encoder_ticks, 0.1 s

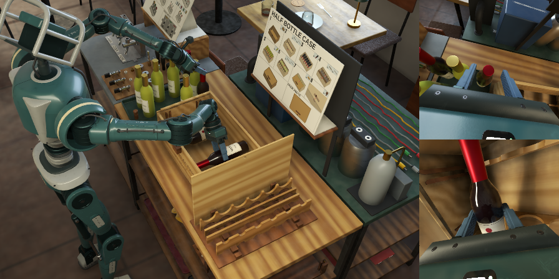R joints 89 39 -114 79 -108 90 -130, 515 -370 112, -7 -54 -84, 9 83 -54, 57. L joints 103 7 -116 70 66 -49 -107, 674 1 254, 70 -9 -71, -13 -99 0, 55. Torso joints 510. Base. Camera -251 -1348 1483, 41 57 -72, 81 -59 0
3058,2496,749,2941,816,3073,566,57,3219,2132,730,2849,2795,1487,828,55,510,0,0,2048

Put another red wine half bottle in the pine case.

3011,2477,741,2909,796,3030,583,47,3201,2127,725,2837,2780,1498,835,55,510,0,0,2048
